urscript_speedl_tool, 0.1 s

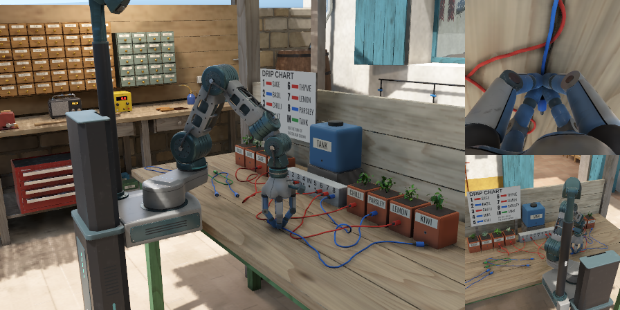R 133 601 1467, 0 100 0, -100 0 4, 4, tips 0 -11 159, 11 0 159, 0 12 160, -12 0 160. Base. Camera 1466, -1 24 97, 100 3 0

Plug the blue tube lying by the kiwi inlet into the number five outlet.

speedl(in_tool([-0.002, 0.000, 0.005, 0.00, 0.00, 0.00]), a=5)
rq_move(236)
set_thumb([0.000, -0.055, 0.005])
set_index([0.065, 0.000, 0.005])
set_middle([0.000, 0.066, 0.009])
set_ring([-0.066, 0.000, 0.009])
set_base([0.000, 0.000, 0.00])
